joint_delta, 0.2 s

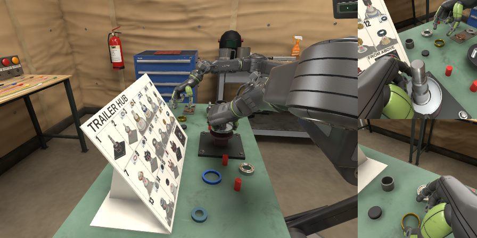R joints 87 62 -86 90 -80 47 -154, 567 -246 69, -5 48 -88, 99 14 1, 33, tips 15 14 124, 15 80 125, 6 44 74, -10 40 67, -22 39 60. L joints -61 147 63 130 53 -39 117, 389 -31 91, -11 -51 -85, -97 24 -2, 51, tips 15 -3 124, 14 -93 125, 6 -45 63, -10 -43 56, -22 -42 51. Torso joints 323. Base. Camera 428 629 423, 16 -89 -43, -99 -17 -2

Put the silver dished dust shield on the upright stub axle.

R500500500500500500500499t500499500i500500500m500500500r500500500l500500500 L493500499500489498505485t500487501i501512501m500500500r500500500l500500500 B500500500
